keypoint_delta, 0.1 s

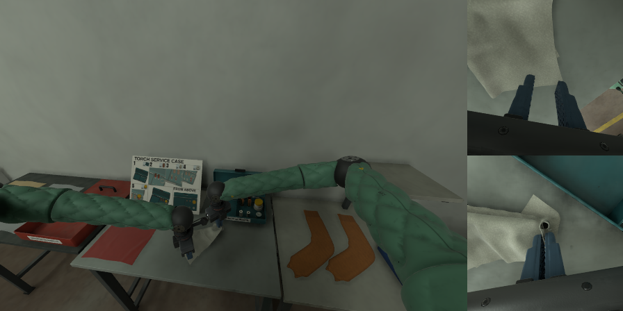R -67 663 495, 0 100 0, 79 0 61, 3. L -185 674 369, 0 100 0, 38 0 -92, 28. Camera 714, 0 49 87, 100 0 0

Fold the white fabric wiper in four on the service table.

R500500500496500497503500503 L500502499497500501503500503
